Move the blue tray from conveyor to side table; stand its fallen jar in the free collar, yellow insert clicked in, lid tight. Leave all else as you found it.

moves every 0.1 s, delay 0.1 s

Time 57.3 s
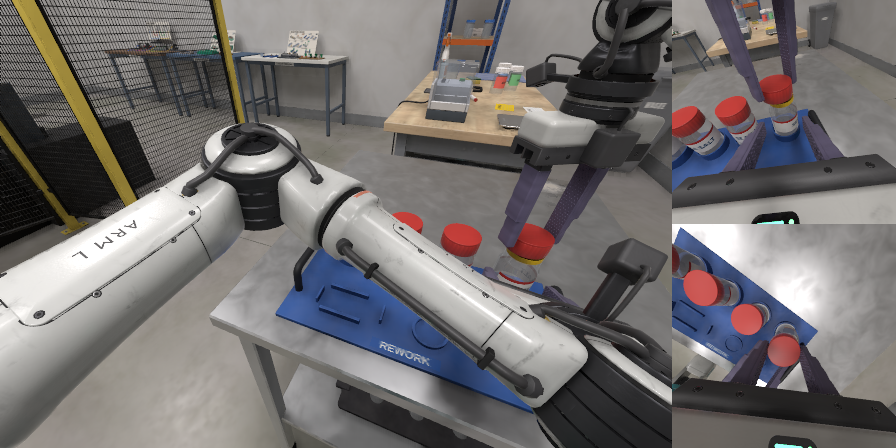C537 R570565326501600499599499511057e599512259 L567580317540549577589500454068e480531309

R501500500 L513514523
L508510518500501500460
L503505510500501500460
L500502504500501500460
hold
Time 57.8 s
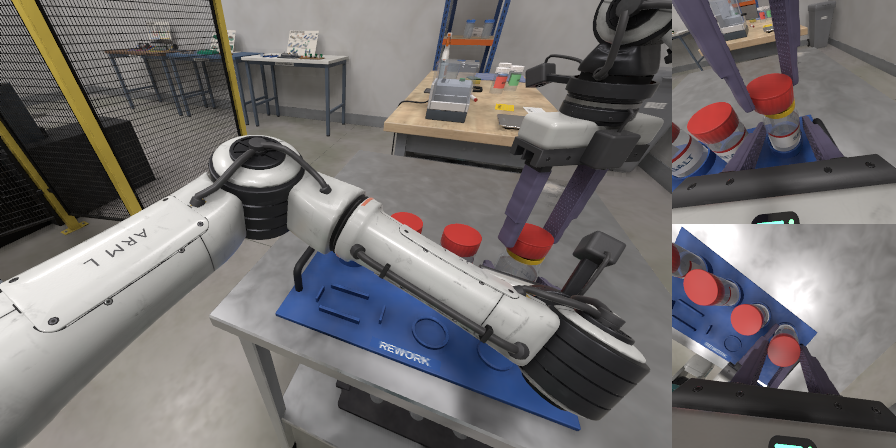C537 R570565327501600500599499512057e599512259 L572585326541549577588500453068e480534310

L500500500500500500460
L500500500500500500490
L500500500500500500490
L500500500500500500490
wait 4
R503500499
R506500499
R505505499
R502511499
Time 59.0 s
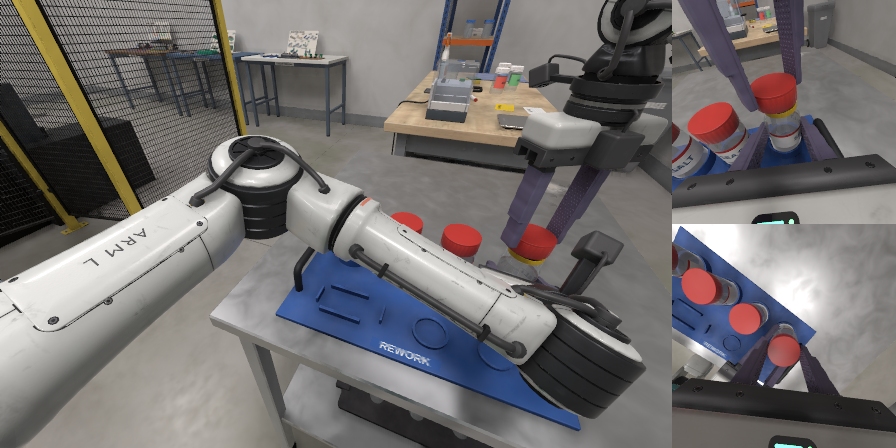C537 R571565326501600500599499511057e600513259 L572585326541549577588500453057e479534310

R502513500
R502512501500502500500
R502508500500516500500
R502504500500532499500
R502502500500545498500e498493498
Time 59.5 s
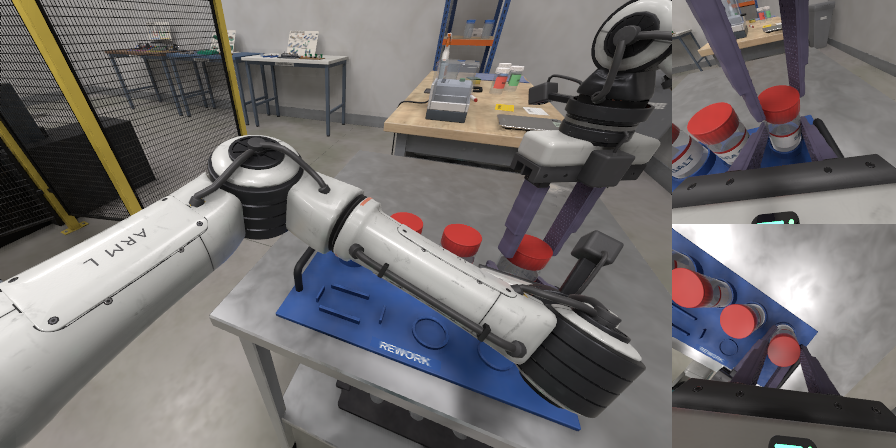C537 R572570326500600500600500501057e602515258 L572585327541549577588500452057e479534310

R502502500500552498500
R502502499500555498500
R503502499500555498500
R503502499500555498500e498492498
R503502499500555498500
